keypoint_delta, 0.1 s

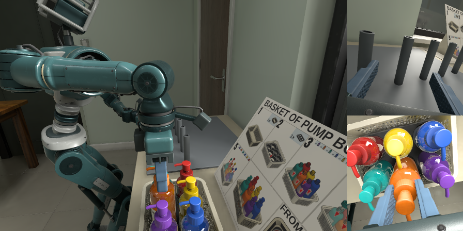R -36 263 342, 0 100 0, 9 0 -100, 31. L -69 346 901, 91 0 -42, -42 0 -91, 80. Base. Camera 1241, -1 34 94, 100 4 0

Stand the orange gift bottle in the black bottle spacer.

R499503502502500469496500530 L500500500500500500500500500
